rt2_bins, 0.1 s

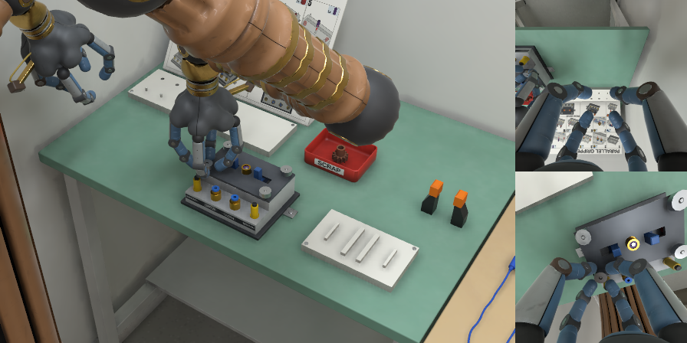R 475 72 79, 0 0 -100, -84 -55 0, 29, tips 0 -24 179, 24 0 179, 0 25 179, -24 0 179. L 380 304 221, 46 7 -88, -72 61 -33, 50, tips 0 35 179, 35 0 179, 0 -35 179, -34 0 179. Base. Camera -348 -800 1102, 56 50 -66, 67 -74 0

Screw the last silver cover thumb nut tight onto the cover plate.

0 128 128 128 128 128 128 225 128 131 128 124 128 128 128 124 128 131 128 128 128 128 128 128 128 128 191 128 128 128 128 128 128 128 128 128 128 128 128 128 128 128
